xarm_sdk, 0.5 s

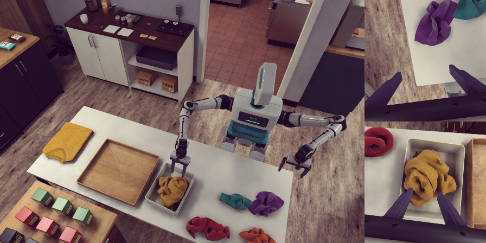R 641 -377 180, 30 -3 -95, -10 -99 0, 67. L 396 322 235, 0 0 -100, 0 -100 0, 128. Base. Camera 1392 -43 1721, -59 -23 -77, -36 93 -1
right.set_servo_cartesian([641.3, -377.1, 180.0, -179.8, -17.4, -6.1])
right.set_gripper_position(445)
left.set_servo_cartesian([396.4, 321.5, 235.3, -180.0, 0.0, 0.0])
left.set_gripper_position(850)
base.move(0.0, 0.0, 0.0)

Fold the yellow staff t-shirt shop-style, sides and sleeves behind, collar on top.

right.set_servo_cartesian([660.8, -382.6, 123.9, -179.7, -17.9, -5.8])
right.set_gripper_position(470)
left.set_servo_cartesian([396.1, 321.8, 235.2, -180.0, 0.0, 0.0])
